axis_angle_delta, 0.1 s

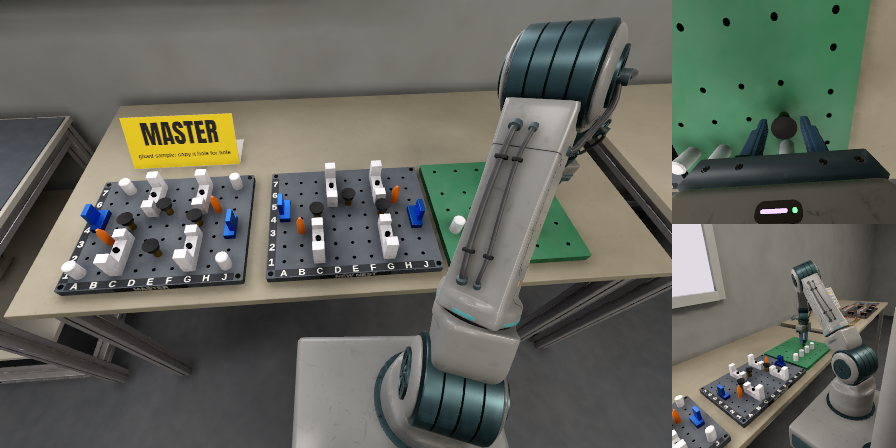R 495 -323 59, 0 0 -100, 5 -100 0, 46. Base. Head -1 54. Camera -4 149 647, 58 -1 -81, -1 -100 0

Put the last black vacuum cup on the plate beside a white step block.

position: -0.1 0.0 0.0; rotation: 0.03 -1.00 0.01 0.2; gripper: 0.0
base: 0.0 0.0 0.0
head: -0.1 -0.1
